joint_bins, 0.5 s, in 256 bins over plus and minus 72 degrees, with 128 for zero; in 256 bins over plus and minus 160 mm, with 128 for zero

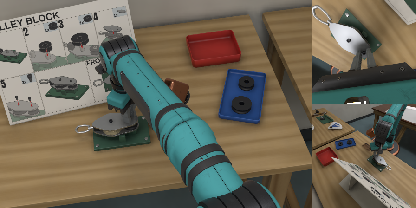R joints 48 11 91 0 77 142, 534 -528 913, 0 0 -100, -17 -99 0, 16. Base. Camera 154 231 1877, 25 -63 -74, -95 -30 -6

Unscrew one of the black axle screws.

128 128 128 128 128 58 0 128 128 128
